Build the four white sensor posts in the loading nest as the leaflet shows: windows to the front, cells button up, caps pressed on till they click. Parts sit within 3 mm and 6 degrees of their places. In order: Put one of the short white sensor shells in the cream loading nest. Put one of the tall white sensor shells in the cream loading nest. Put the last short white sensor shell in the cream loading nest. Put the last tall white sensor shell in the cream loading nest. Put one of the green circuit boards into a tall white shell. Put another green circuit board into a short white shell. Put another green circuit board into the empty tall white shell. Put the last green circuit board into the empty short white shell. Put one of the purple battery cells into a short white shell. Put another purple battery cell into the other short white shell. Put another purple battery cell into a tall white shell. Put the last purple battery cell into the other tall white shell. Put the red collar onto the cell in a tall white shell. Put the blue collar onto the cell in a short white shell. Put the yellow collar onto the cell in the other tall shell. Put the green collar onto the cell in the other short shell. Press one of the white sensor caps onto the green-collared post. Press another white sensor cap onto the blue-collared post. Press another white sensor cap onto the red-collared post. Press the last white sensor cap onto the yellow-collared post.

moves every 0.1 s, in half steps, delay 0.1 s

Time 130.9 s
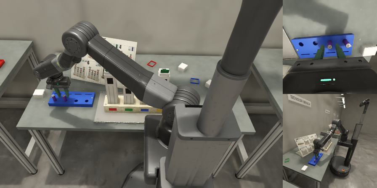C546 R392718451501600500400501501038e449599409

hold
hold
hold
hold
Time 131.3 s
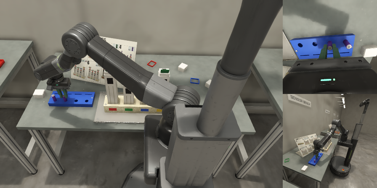C546 R392719451501600500400501501017e448600409

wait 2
R504484499
R506468497
R510454498
R518448504500500500500
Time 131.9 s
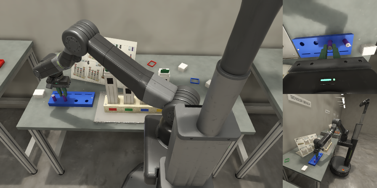C546 R392715451500600500400500501017e450597409

R544444518
R570440532
R593440540
R604442542
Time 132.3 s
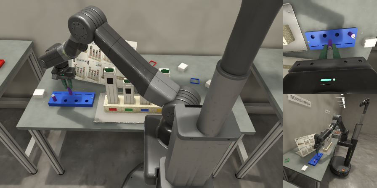C546 R404702456500600500400500500017e457586410

R605442538
R607440531
R609438525
R612440522
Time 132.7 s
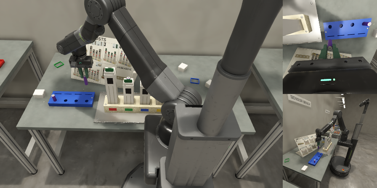C546 R427689464500600500400500501017e473570413

R613440515
R615442508
R615442505
R615442503
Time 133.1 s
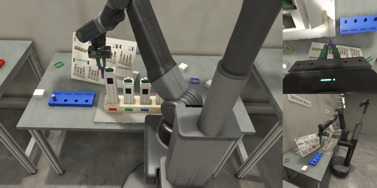C546 R452677467499600500400499501017e490556412

R615440497
R613440493
R613442487
R613444481
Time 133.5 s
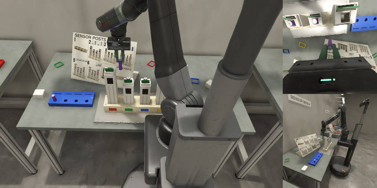C546 R477664466499600500400499501017e509546405

R614440477
R616436473
R610434467
R604436462
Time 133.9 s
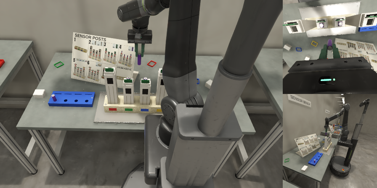C546 R503651460499600500400499501017e526538392

R603446458
R597458458
R579482462
R556504468
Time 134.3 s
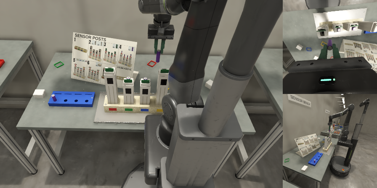C546 R524640451499600501400499501017e539536373

R534520480
R515526487
R506522494
R503514497
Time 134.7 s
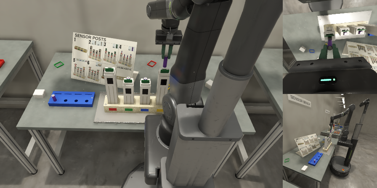C546 R531645446500600500400500501017e540536369

hold
hold
hold
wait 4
R497502500
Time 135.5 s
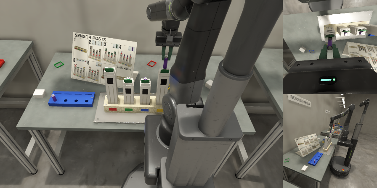C546 R531646446500600500400500501017e540536370

hold
R500500500
hold
hold
hold
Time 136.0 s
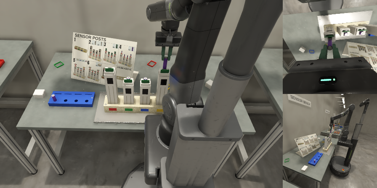C546 R530646446500600500400500501017e540536370

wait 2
R501502499
R501506496
R501508493499500499500
R501510496
R499510499
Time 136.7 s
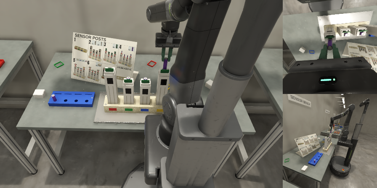C546 R531647446500600500400500501017e540536371

R499508499
R501506499
R501506499
R500504500
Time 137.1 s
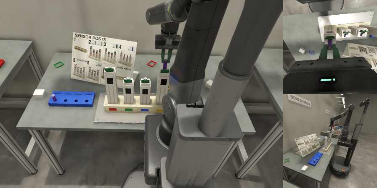C546 R531649445501600499400501500017e539536372

R500502500
hold
hold
R500510500
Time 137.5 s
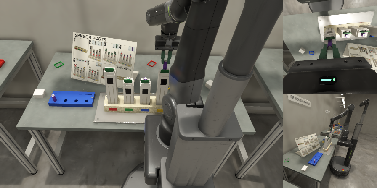C546 R531650445501600499400501501017e539536372

R500522500
R500530500
R500534497
R500532497
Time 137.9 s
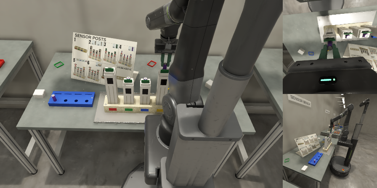C546 R531655445501600499400501501017e538536376

R500526500
R500518500
R501510499
hold
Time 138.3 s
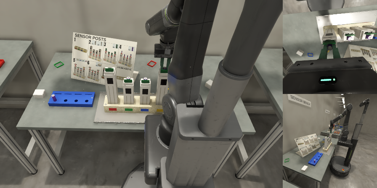C546 R530661445501600499400501501017e536536381

hold
hold
R500500500500500500515
hold
hold
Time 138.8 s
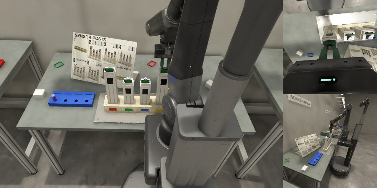C546 R530661445501600500400501501017e536536381

hold
hold
hold
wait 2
R500482500
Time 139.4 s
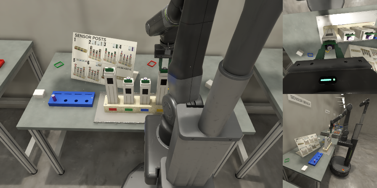C546 R530661445501600500400501501032e536536381

R494464500500500500506
R477460500
R456464502
R427478504
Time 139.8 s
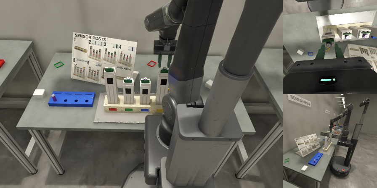C546 R528655445501600500400501501032e538536376

R401492504
R381498505
R371500503
R367500502
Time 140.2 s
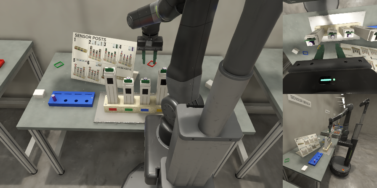C546 R508652446501600500400501501038e534536379

R367498502500500503500
R367498502
R367498502
R370496502
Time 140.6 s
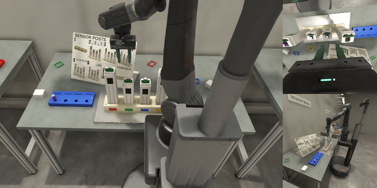C546 R478651447501600500400501501038e522538387

R374498500
R383512503
R393530504
R401556501
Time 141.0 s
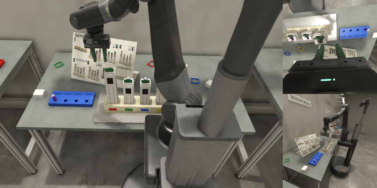C546 R450652448501600500400501501038e505544393

R407578499
R405588500
R404588501
R402590500
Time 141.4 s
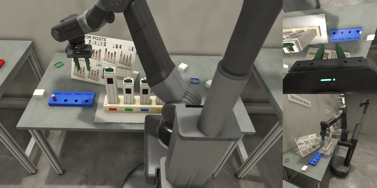C546 R428667448501600500400501500038e485555400

R402590500
R402588503
R403586508
R403588508
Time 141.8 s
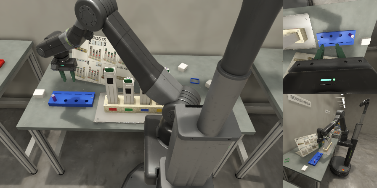C546 R406687448501600500400501501038e465573404

R405588506
R417576505
R431562505
R453544505
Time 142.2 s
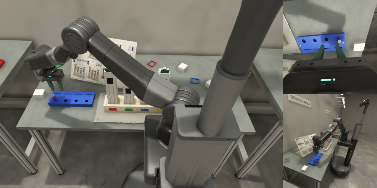C546 R385705450501600499400501501038e449596407

R470530505
R483518503
R492510500
R496504499
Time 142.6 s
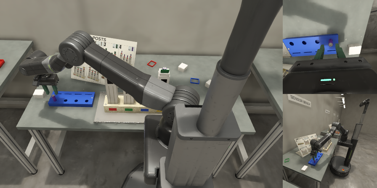C546 R377713451501600500400501501038e444608408

hold
hold
R503498500
hold
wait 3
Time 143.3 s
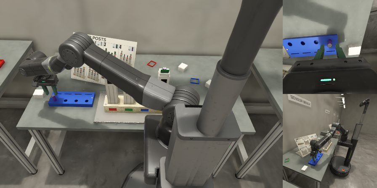C546 R376713451500600500400500501038e444609408

hold
R504496499
hold
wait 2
R503510500
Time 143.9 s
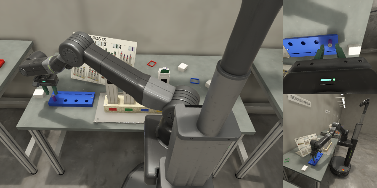C546 R376713451500600500400500501038e444608408

R506520500
R503522500
R503518500501500501471
R503514500
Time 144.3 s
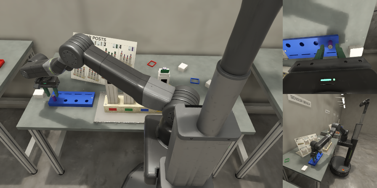C546 R376717451500600500400500501038e444610408

R501508499
hold
hold
hold
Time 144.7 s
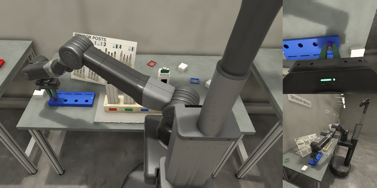C546 R376719451500600500400500501017e443612408

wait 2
R503484500
R504468499
R510456498
R518448498
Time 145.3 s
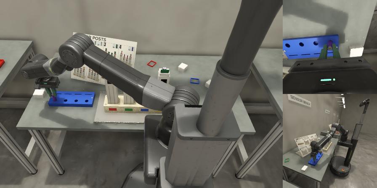C546 R377716451500600500400500501017e444609408

R544432498
R565420496
R581414497
R588412499
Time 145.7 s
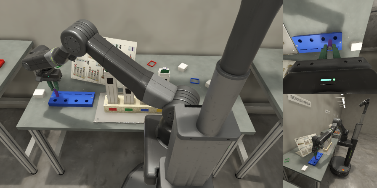C546 R385702450499600500400499501017e451593407

R588410499
R589410497
R589412494
R588412490
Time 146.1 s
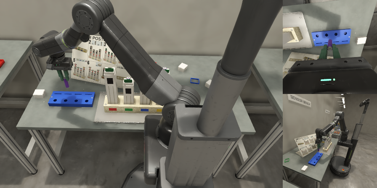C546 R404683450499600500400499500017e466571404

R589414492
R592416494
R590414493
R588412493
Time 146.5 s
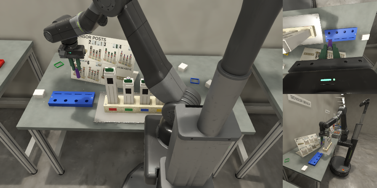C546 R424664448499600500400499501017e485555399

R588414496
R591420499
R598438497
R602460496
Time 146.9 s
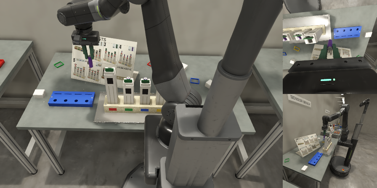C546 R443645447499600500400499501017e505544392

R583486495
R559508496
R534522497
R514524497
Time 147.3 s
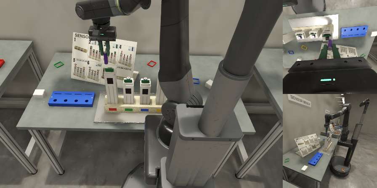C546 R461641446500600500400500500017e518539387

R507518498
R503512500
hold
hold
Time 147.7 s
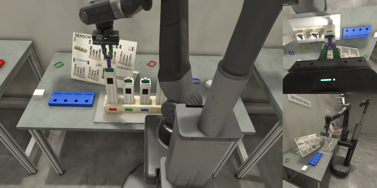C546 R463646446500600500400500501017e517539388

hold
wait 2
R504502499
R506506497500502497500
R504508496
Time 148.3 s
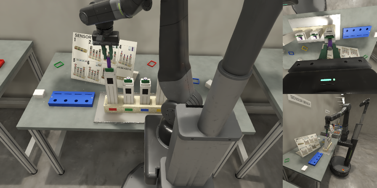C546 R463646446500600500400500501017e517539388

R503508497
R501508499
R500508500
R501506499
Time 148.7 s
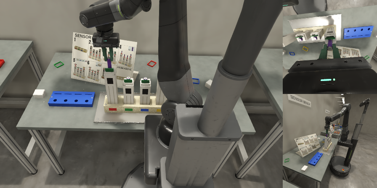C546 R464648445501600500400501501017e516540388

R503506500
R503506500
hold
hold
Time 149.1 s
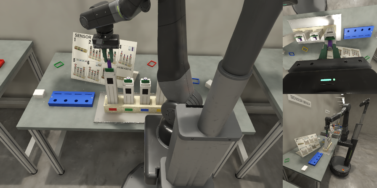C546 R463650446501600500400501501017e515540389

hold
R503508497
R503520497
R503530497
R503534497
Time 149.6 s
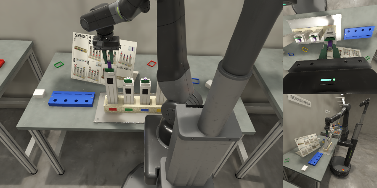C546 R464653445501600500400501501017e514540389

R501532499
R501526501
R501518501
R503512500
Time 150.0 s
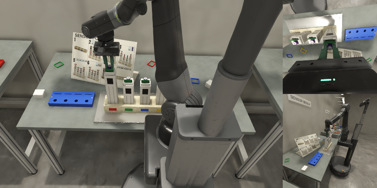C546 R463660445501600500400501501017e510542392

hold
hold
hold
R503500500499500499515
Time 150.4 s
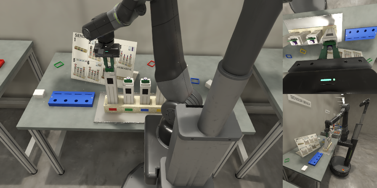C546 R464661445501600500400501501017e509542393

hold
hold
hold
hold
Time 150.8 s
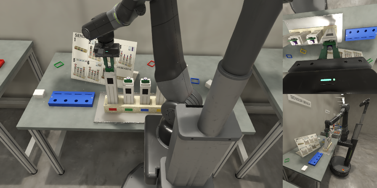C546 R464661445502600500400502501023e509542393

hold
hold
hold
R503482497
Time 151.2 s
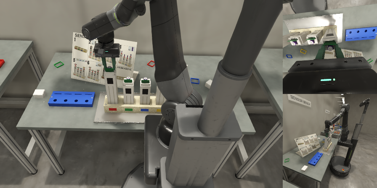C546 R464661445502600500400502501032e509542393

R504466501501500501540
R510464513501502501540
R519474527500504500540
R532494548500508500540
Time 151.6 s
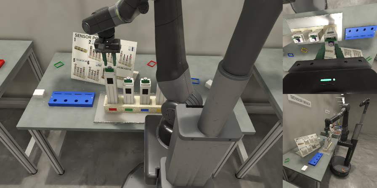C546 R465655447501600500400501502035e512541391

R545512566500510500527
R559530580500512500500
R571542585500514500500
R576548582500514500500
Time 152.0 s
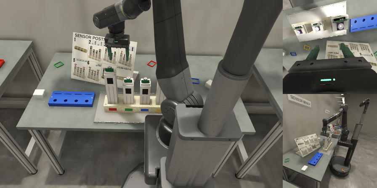C546 R476659463501600500401501511073e512543398

R580548578500514500500
R587542577503516500500
R594538578503516500500
R592540578501514501500
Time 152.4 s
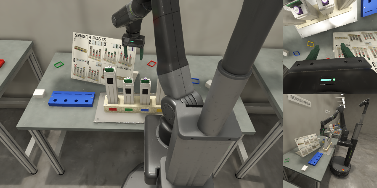C546 R494669480501600499403501522073e513548413

R585546577500514500500
R579554577501514499500
R575560575503514500500
R566568575503512500500
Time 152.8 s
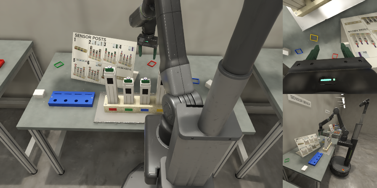C546 R513681498500600499405501532073e518556430

R556576580501512499500
R545582586501512499500
R537584591503512500500
R525582592501512501500
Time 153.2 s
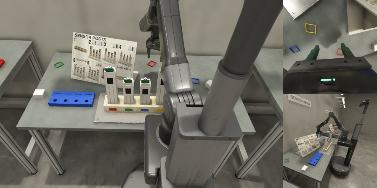C546 R525698516500600499409501541073e522571449

R513582590501512501500
R500580589503512500500
R489576586501510499500
R484564574501508499500
